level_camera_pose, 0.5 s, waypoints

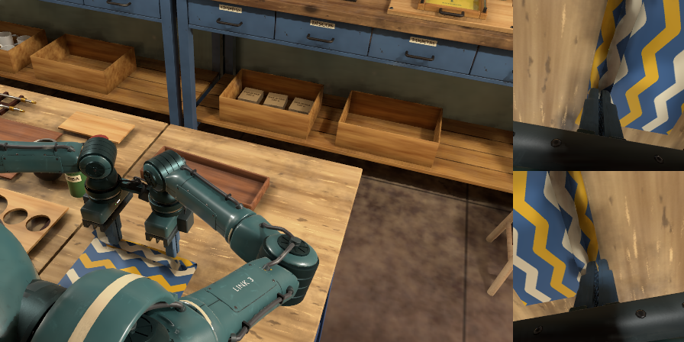R -143 785 699, 0 100 0, 33 0 95, 3. L -268 787 732, 1 100 0, -32 0 -95, 3. Base. Camera 816, 2 63 77, 100 -4 0
R464696425500600500533500595003 L433697433501600500468500405003 B500500500

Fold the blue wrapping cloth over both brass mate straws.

R464697425500600500533500595006 L433697433501600500468500405006
